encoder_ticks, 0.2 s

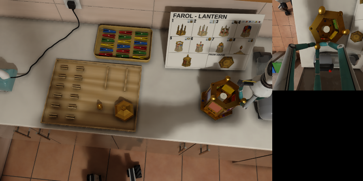R joints 86 95 -76 79 -92 99 -152, 369 -659 1088, -1 0 -100, 73 -69 -1, 17, tips 0 -16 199, 13 7 199, -13 7 199. Torso joints 434. Base. Camera 124 -166 2041, 36 -6 -93, -17 -99 0
3023,3128,1178,2947,1006,3173,313,17,0,-16,199,13,7,199,-13,7,199,434,0,0,2048

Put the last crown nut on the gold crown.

3022,3132,1176,2955,1005,3164,318,2,0,-9,197,4,1,195,-4,1,196,434,0,0,2048
